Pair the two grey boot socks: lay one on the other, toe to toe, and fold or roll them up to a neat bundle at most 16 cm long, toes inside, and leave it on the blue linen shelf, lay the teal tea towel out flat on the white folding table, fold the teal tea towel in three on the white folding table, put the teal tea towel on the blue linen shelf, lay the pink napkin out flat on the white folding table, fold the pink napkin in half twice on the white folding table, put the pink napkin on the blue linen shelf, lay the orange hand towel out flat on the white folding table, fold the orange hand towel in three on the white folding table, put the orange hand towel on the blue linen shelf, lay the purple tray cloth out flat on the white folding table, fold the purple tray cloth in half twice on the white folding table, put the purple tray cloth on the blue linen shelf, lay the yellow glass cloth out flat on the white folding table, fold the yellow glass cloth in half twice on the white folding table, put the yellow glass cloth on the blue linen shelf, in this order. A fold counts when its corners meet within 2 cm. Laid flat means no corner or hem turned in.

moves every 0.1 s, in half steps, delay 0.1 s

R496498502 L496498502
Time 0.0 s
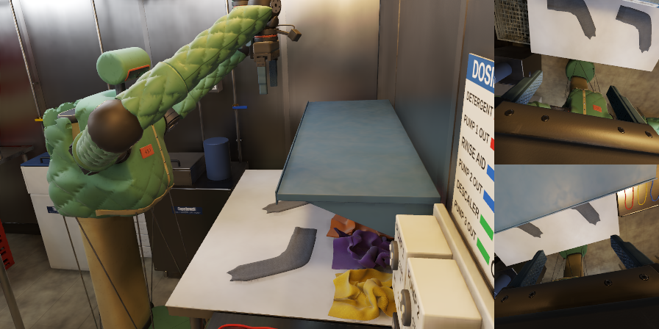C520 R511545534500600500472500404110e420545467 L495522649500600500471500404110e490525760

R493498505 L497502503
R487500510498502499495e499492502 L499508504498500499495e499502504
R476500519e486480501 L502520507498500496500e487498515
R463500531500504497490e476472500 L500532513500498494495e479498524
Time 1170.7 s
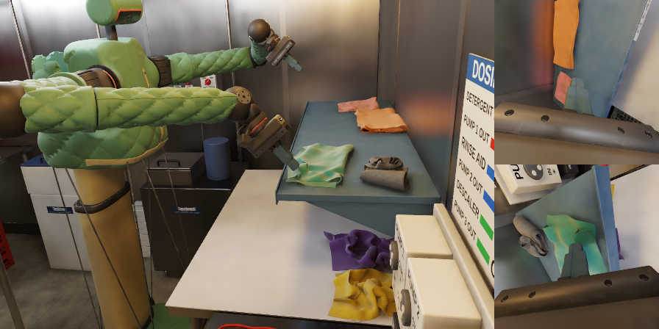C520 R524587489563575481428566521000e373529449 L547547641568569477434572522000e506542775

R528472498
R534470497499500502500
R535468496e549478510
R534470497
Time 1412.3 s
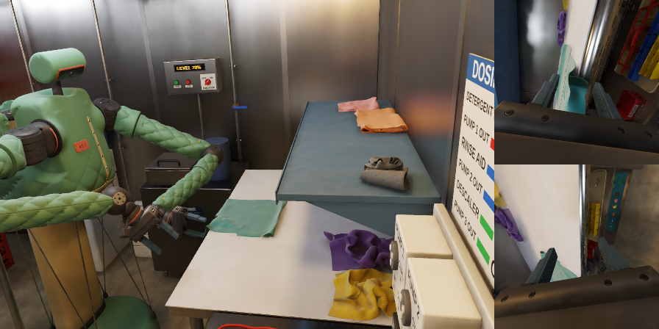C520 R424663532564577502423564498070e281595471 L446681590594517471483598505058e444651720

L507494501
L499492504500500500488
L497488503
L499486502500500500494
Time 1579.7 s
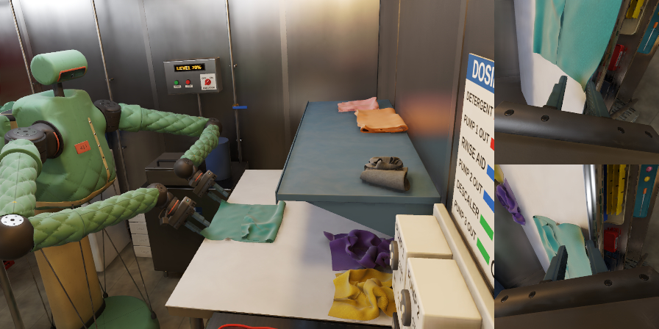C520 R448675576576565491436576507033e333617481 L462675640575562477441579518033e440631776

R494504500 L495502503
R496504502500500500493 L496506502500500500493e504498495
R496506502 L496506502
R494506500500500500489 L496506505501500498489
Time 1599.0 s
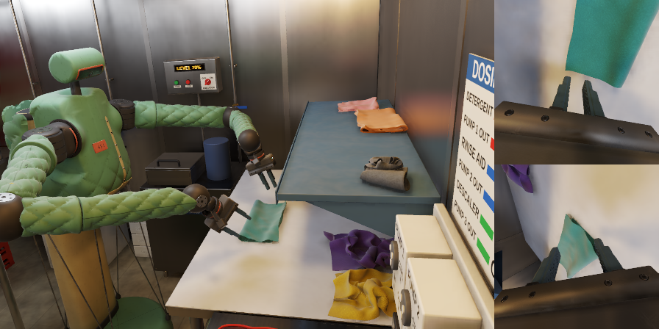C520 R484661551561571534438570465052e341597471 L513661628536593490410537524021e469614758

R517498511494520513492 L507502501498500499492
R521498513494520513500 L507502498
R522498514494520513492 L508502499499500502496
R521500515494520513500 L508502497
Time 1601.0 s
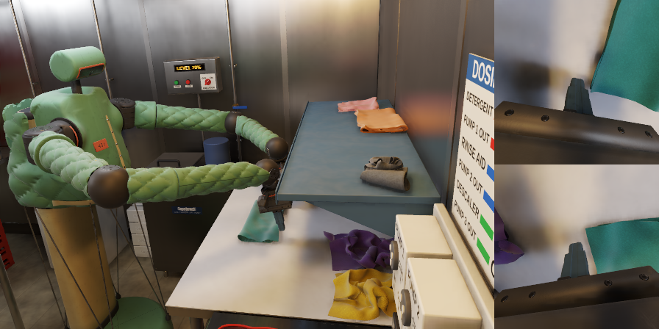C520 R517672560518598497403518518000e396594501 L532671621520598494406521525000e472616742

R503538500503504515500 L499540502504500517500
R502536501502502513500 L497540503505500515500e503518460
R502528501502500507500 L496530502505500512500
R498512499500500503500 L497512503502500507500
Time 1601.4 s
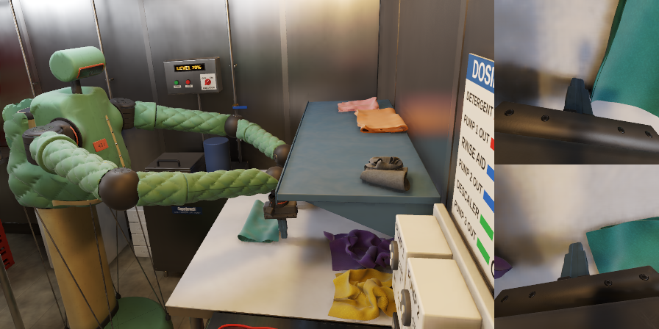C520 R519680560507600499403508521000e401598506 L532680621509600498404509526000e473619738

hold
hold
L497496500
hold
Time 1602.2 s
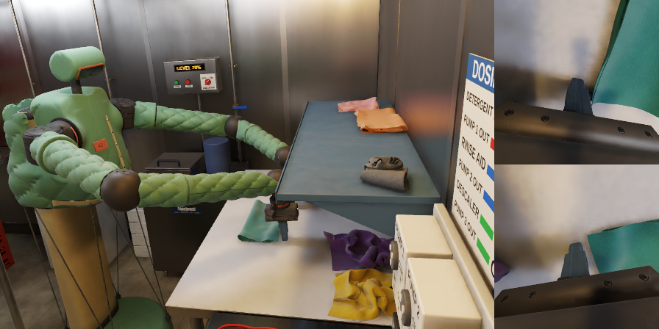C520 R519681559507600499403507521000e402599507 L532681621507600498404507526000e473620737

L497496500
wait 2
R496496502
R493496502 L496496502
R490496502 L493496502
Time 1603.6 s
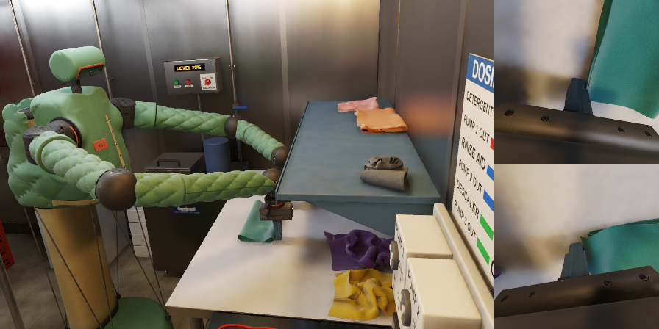C520 R513681561506600499403506522000e399598504 L527681621506600498403506525000e472621739

R479498509 L482498506
R481498507 L482498506
R482498506 L482498506
R482496506 L482496506502500501500
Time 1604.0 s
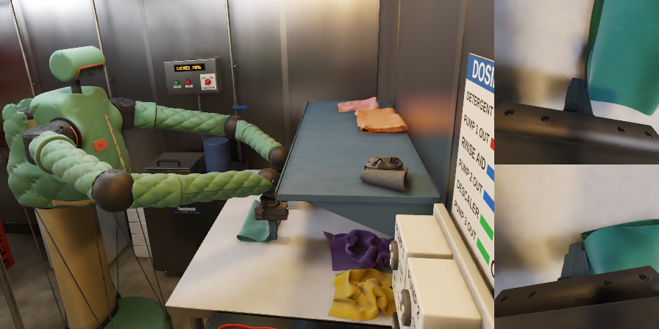C520 R509681562504600499403504522000e398598503 L524681622504600498403505525000e472621741

R483496504502500501500 L483496504
R486496504 L487498502
R488498505 L490498505499500502500
R489498504499500502500 L493498505
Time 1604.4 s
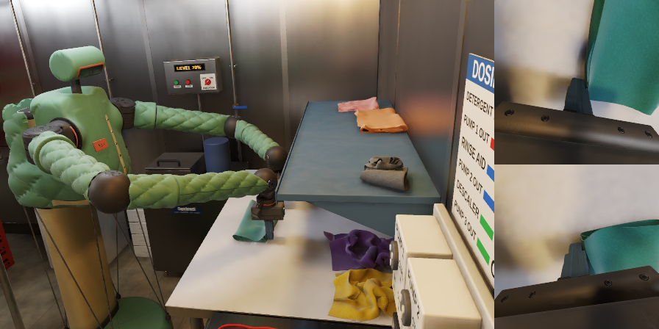C520 R506681563504600500403504522000e396598501 L521681623504600499403504525000e471621742

L495496503
hold
R497496500
hold
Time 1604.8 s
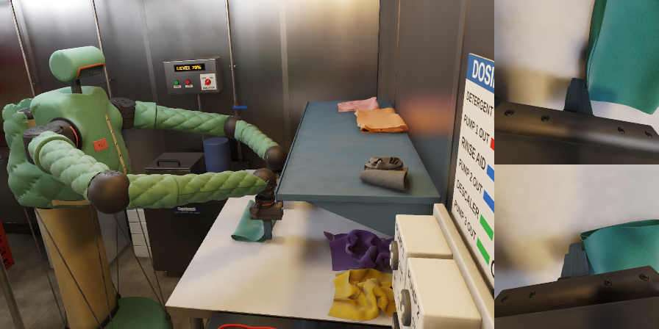C520 R505681563503600499403503522000e396598501 L520681624503600498403504525000e471622743

hold
hold
hold
hold
L496496502
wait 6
B499500500
B498500500
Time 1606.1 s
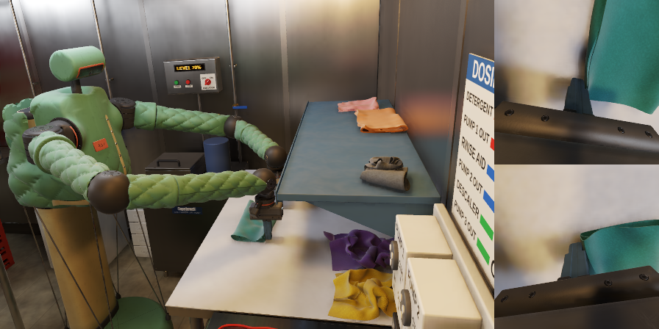C520 R505681563503600499403503522000e396597501 L520681624503600498403504525000e471622743

B497500500
B497500500
B497500500
B497499500
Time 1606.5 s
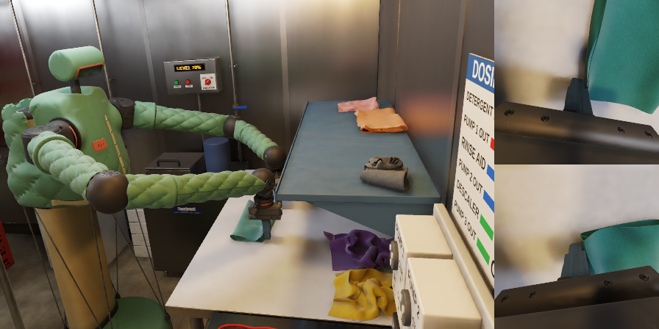C520 R504681563503600499403503522000e394597501 L518681624503600498403504525000e470622743

B496499500
B496500500
B496500500
B495499500
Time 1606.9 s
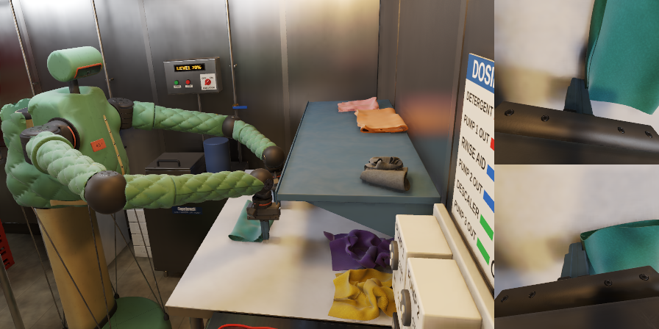C520 R502681563503600499403503522000e393597501 L517681624503600499403503525000e469622743

B495499500
B495500500
B495500500
B495500500
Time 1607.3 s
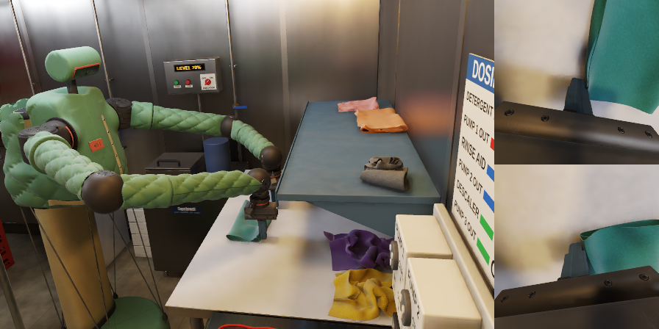C520 R500681564503600499403503522000e391597502 L515681625503600499403504525000e466622744

B495500500
B494499500
B494499500
B495500500
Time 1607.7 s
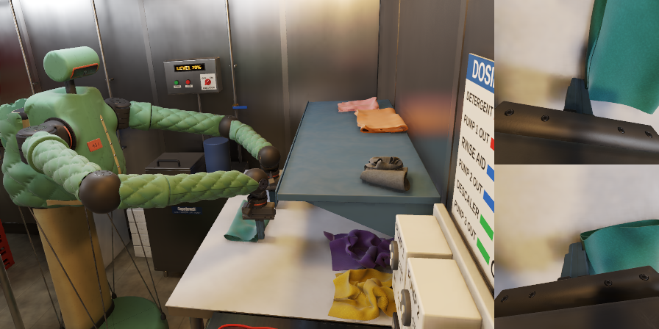C520 R498681565503600499403503522000e389597502 L513681625503600498403503525000e464622744

B495500500
B495499500
B495499500
B495500500
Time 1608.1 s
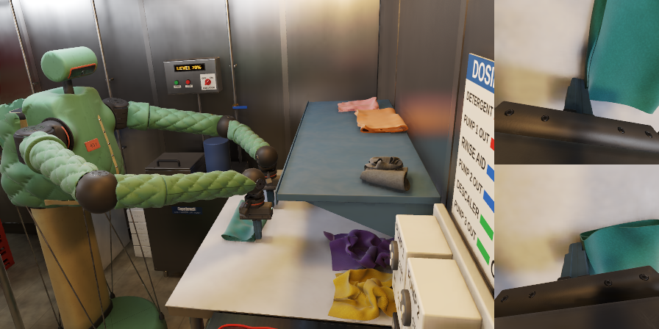C520 R496681565503600499403503522000e386598503 L511681626503600498403504525000e462622745

B495500500
B495500500
B496500500
B496499500
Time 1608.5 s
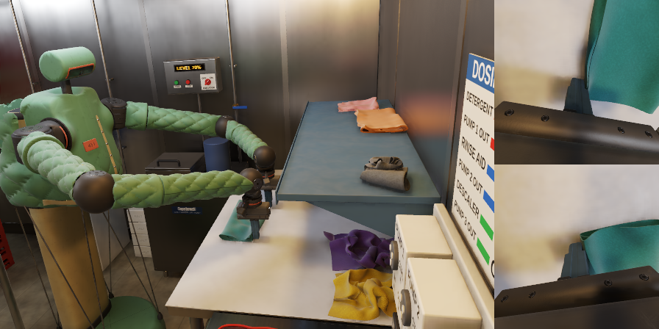C520 R494681566503600499403503522000e384597503 L508681626503600498403504525000e460622745

B497499500
B497500500
B497500500
B498500500
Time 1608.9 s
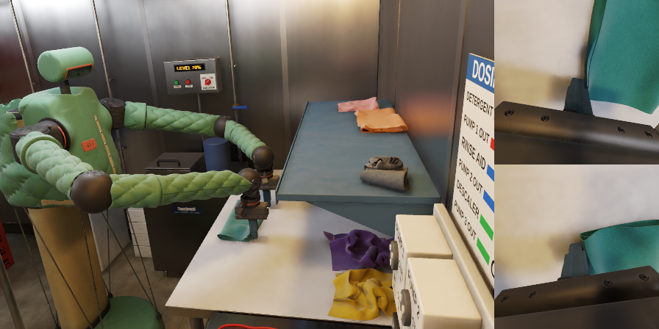C520 R492681566503600499403503522000e383597504 L507681626503600499403503525000e458622746

B498500500
hold
hold
B499500500
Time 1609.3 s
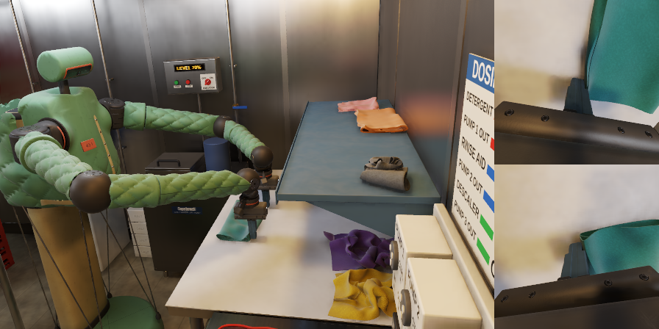C520 R491681566503600499403503522000e382598504 L506681627503600498403504525000e458622746

hold
hold
B499500500
B498500500
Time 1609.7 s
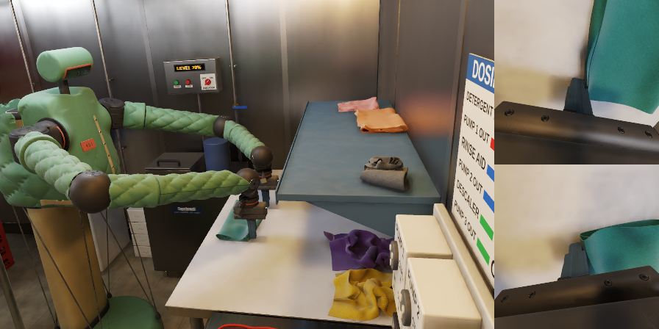C520 R491681566503600499403503522000e382597504 L506681627503600498403504525000e457622746

B497499500
B496499500
B495500500
B495500500
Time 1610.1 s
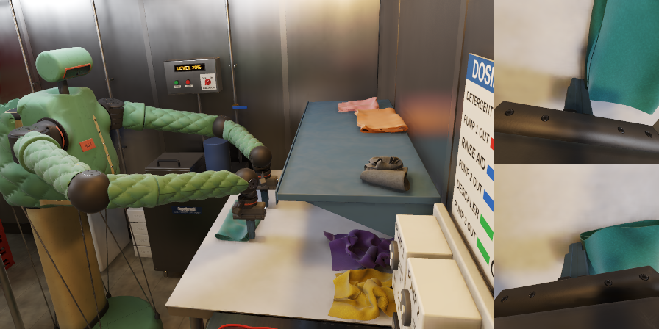C520 R490681566503600499403503522000e381597504 L505681627503600498403503525000e456622746

B495500500
B495499500
B495499500
B495500500
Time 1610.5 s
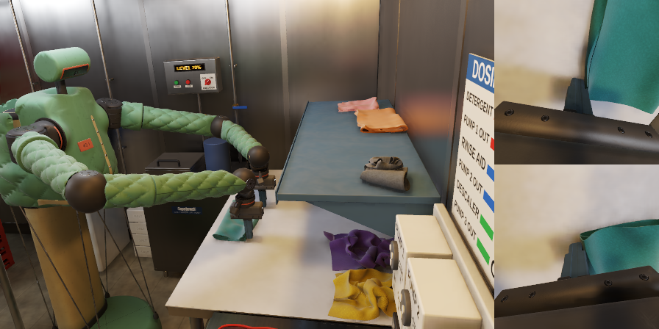C520 R488681567503600499403503522000e378597505 L503681628503600498403504525000e454622747

B496500500
B497500500
B497500500
hold
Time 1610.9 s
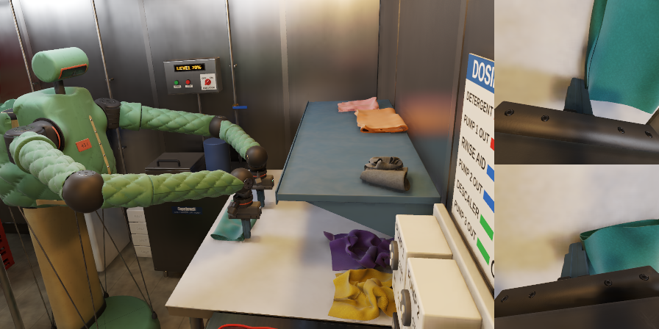C520 R486681567503600499403503522000e377597505 L501681628503600498403504525000e452622747

hold
hold
hold
R494496500 L495496503
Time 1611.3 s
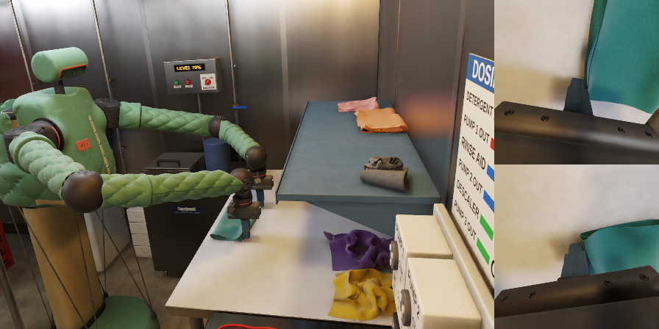C520 R486681567503600499403503522000e376598505 L500681628503600498403504525000e452622747

R492496501 L490494502
R489496504 L486496504
R488498505 L483496504
R486498504 L482498506
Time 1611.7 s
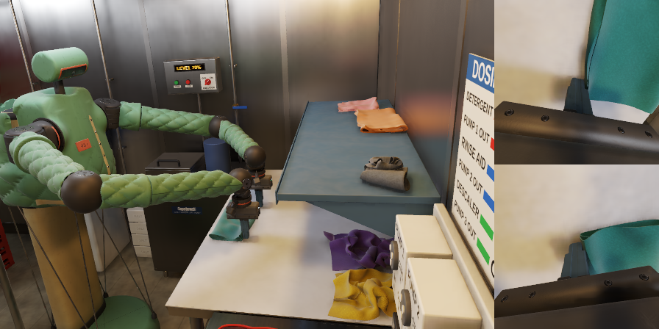C520 R484681568503600499403503522000e376597505 L499681628503600498403504525000e452622748

R483498504 L480498504
R480498504 L478498505
R478496505 L475496508
R478496505 L474496509
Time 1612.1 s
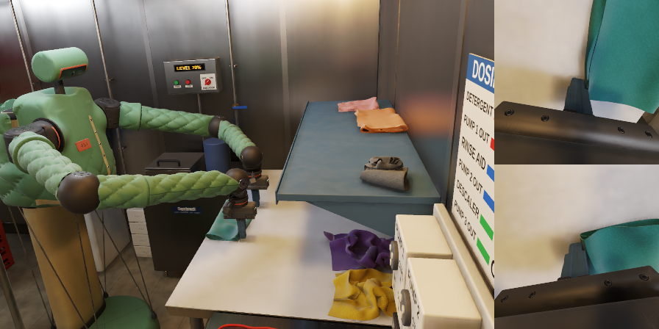C520 R481681568503600499403503522000e374597503 L495681629503600498403504525000e451622750

R480498504 L475498508
R482500506 L475500508
R482500506 L476500506
R483498504 L480498504
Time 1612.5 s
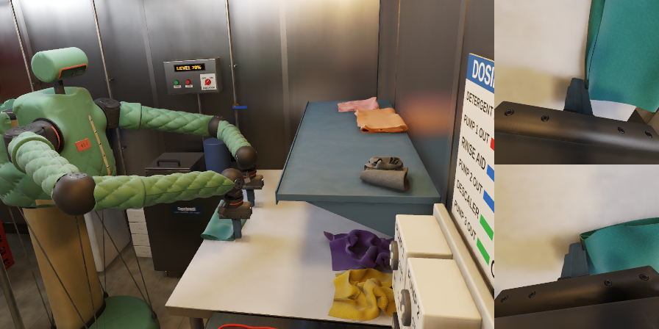C520 R477682569503600499403503522000e372597501 L490681631503600498403504525000e450623753

R487496502 L483496501
R490496502 L486496501
R493498502
L494498500
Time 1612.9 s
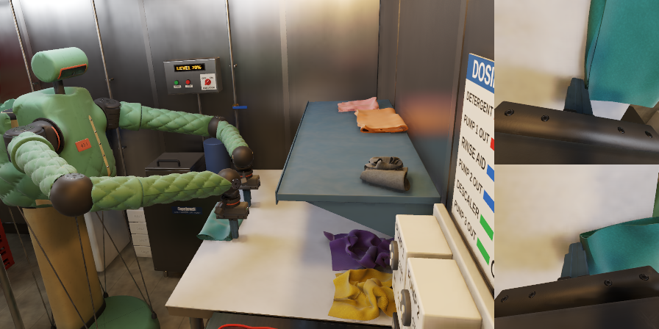C520 R475682570503600499403503522000e371597500 L487681631503600498403504525000e450624754

hold
hold
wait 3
R502496501 L502494501
R507494501500500497500 L507494501
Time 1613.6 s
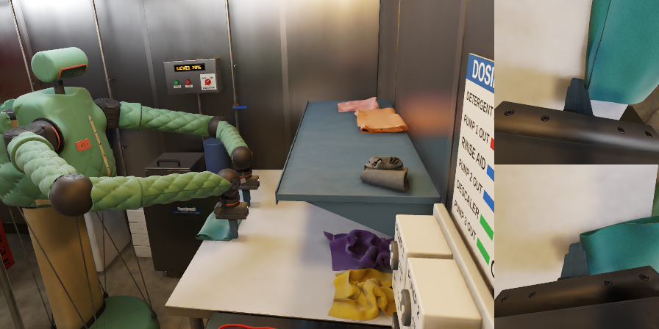C520 R475682570503600499403503522000e370598500 L486681631503600498403504525000e450624754

R513490498 L511492499500500497500
R515488495500500497500 L514492496
R514486496498500496500 L512488495498500496500
R510486498500500494500 L508484497498500496500
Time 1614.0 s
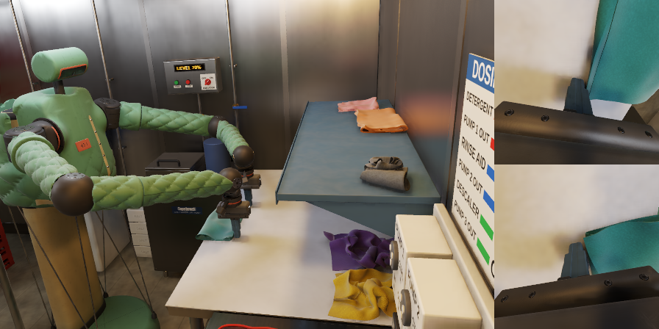C520 R477681569504600499403505522000e371597501 L489680631504600498403505525000e450623753

R504480498498500493500 L504480501498500493500
R498474499497498492500 L500476500498500490500e504490495
R497470500496498489500 L499470502496500489500
R497466500498498487500 L499464502498500487500
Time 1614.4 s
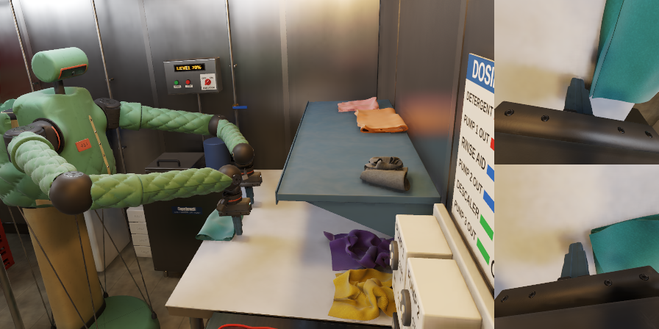C520 R479677568509600498403510521000e370596500 L490677630509600497404510525000e451621754

R494466500499498486500 L499466502496500486500
R494466498497496485500 L497464500495500485500
R494466498496496483500e491486492 L497466503496500483500
R494468500496498483514 L495470503496500483514e500492503
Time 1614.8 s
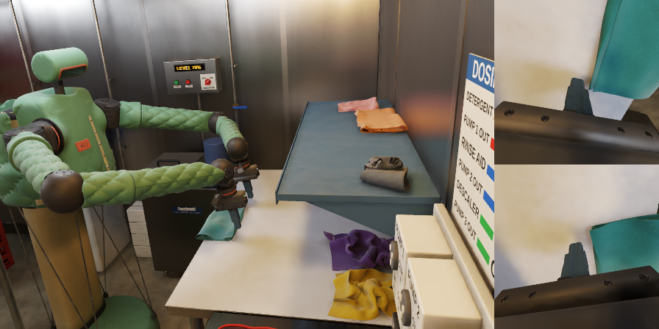C520 R478670568520598496404520519000e366593497 L490670630519598494405520525000e451618757

R489472504497498485507e490498494 L489474507496500486507e500494497
R484474507497498485513 L484472507496500486511
R471482512496498483500 L471480509496500483500
R463476516497498482517 L462476510496500483521
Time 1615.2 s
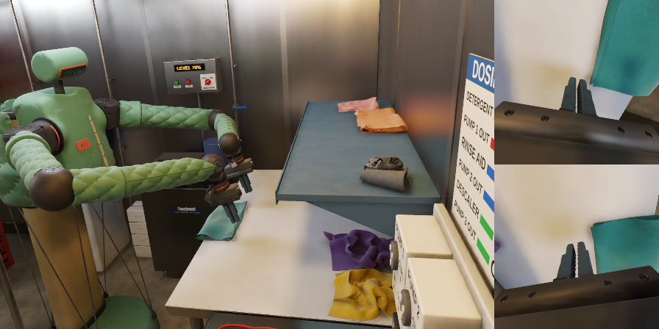C520 R476665568532595494407532517008e361590493 L488664631530595491408532524004e450616760

R453478518497498482500 L453480512496502483500
R446480517497498482513 L449484514496502483513e494498519
R445482519497498485500 L447484513496500483500
R446484517497498485512 L446482511495500485512
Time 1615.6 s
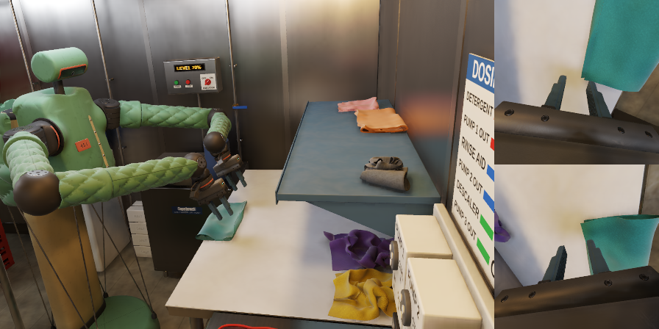C520 R467661572544589493412545515038e353590488 L479660633543590488413544524038e448615766

R450488518497498485500 L450488512496502486500
R453494518497498485512e478510489 L456494512496502486512
R453500515497498485500 L457500511495502485500
R453502515499498486513 L456502512496500483513
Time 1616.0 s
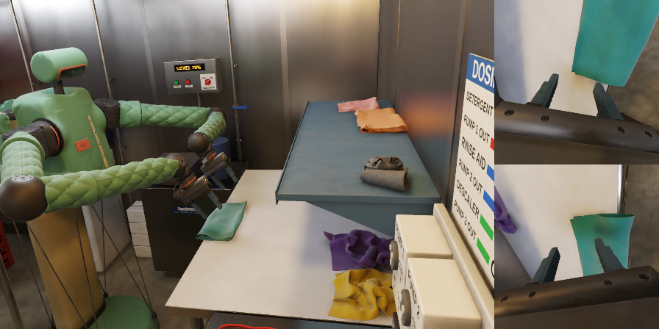C520 R456658575555583492418555512062e346591484 L468658636552584485419555522062e447616770

R452506517499498486500 L454504514496500483500
R453508518499498486510 L451508514496502483511
R456512521498496487500e487520497 L456510512496502483500
R460512519496496489505 L464508509496502486504
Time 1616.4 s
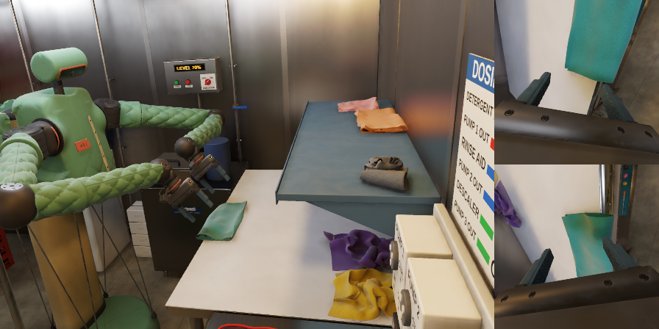C520 R446660578564577492424564511085e340595482 L459660638562576481427565521086e445620772

R471508515498498490500 L475506505498500490500
R482508511 L483508504498500493500
R492500506
L497498503
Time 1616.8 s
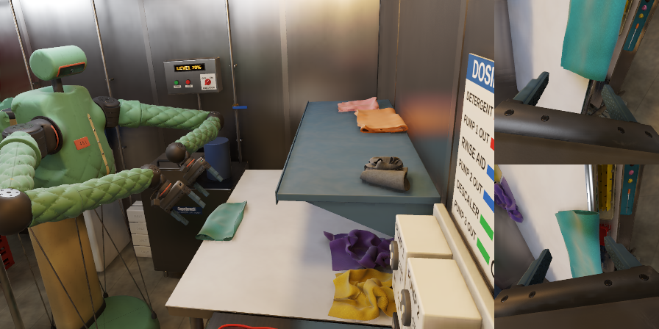C520 R440662581569572492428569508090e337599481 L453661639568570480433571520090e444622773

hold
hold
hold
R500504503 L497506503498500499500e501516498
R502516504 L496516502498500496500
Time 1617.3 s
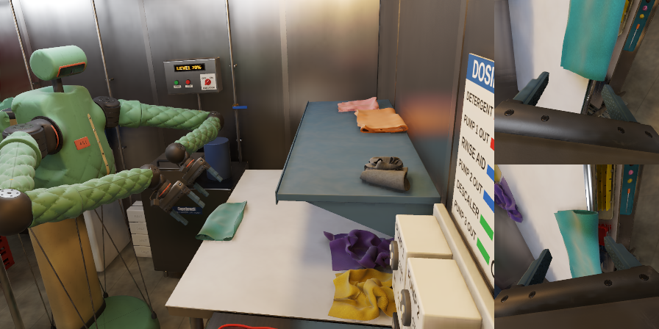C520 R439662581569572492428569508090e337599481 L453661639569570479433572520090e444622773

R505528507 L495526503498500493500
R508532509500500497500 L493532505498500490500
R506542508 L489542507496500489500
R508546506e518524510 L488544505496500486500
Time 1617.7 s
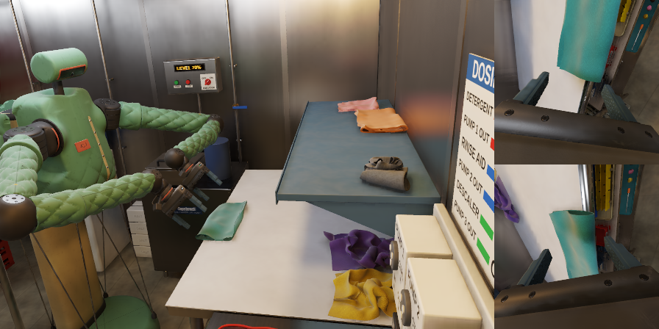C520 R441668582569572492429570508090e339603482 L452667639572566478437575519090e443627773

R509544505 L492544503496500486500
R508542506 L497542503496500486500
R509532505500500497500 L497534503495500488500
R512522502 L499524504495500488500
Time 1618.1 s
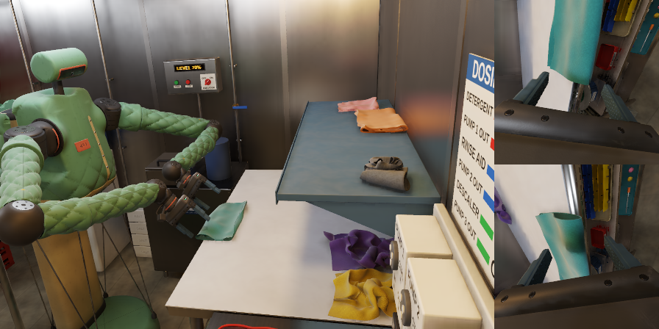C520 R443678583569571492429570508090e341609484 L451677640578558477444581517090e440634774

R514510499500500497500 L507516501496500489500e496508499
R521504494498500496500 L520510496496500489500
R528500492500500494500 L535502490496500489500
R531500492500500494500 L540502490498500490500
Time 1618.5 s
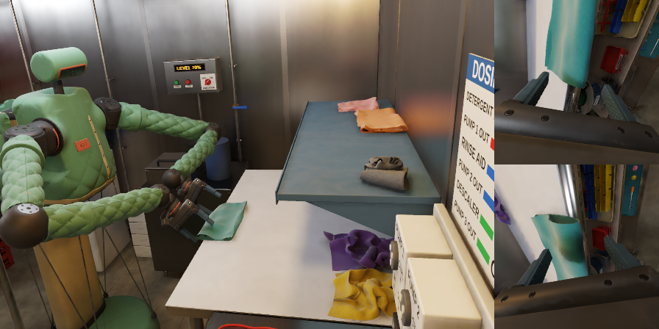C520 R447682582571570491431572508090e343611485 L453682640583550475452586514090e439637774

R528500492 L536498491499500492500
R518500494498498496497 L526496494498502493497
R507494498500498494500 L513494498497500495500
R497490500500500494489 L503490500498500496489e505496494
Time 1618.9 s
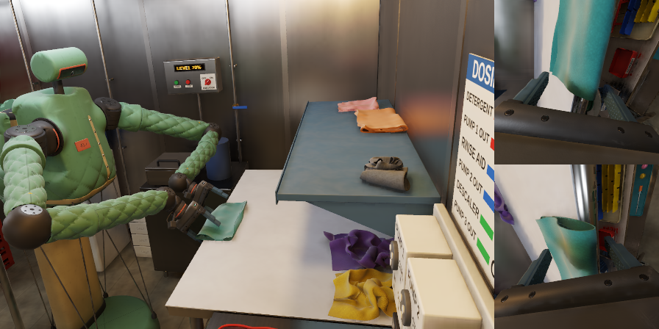C520 R453683581574567492433574507090e344612485 L461682637586545474457589513090e439637773

R493486502e506496502 L497484500498500496500
R496482502500500497490 L499480502498500496491
R495480503500500497500 L497480503
R499474502498500496490 L496480502500500497490
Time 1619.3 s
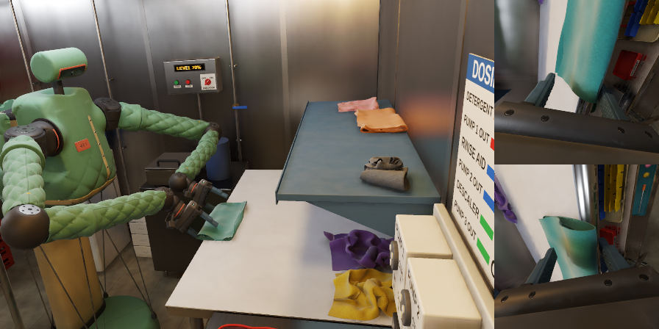C520 R452681581575566492435575507070e343612485 L461680637587542474460591512070e439636773

R493480502 L496482502
R492484501498500499489 L496486502500500500490
R492484501 L495490503
R490488502501500498491 L495494503500500500490
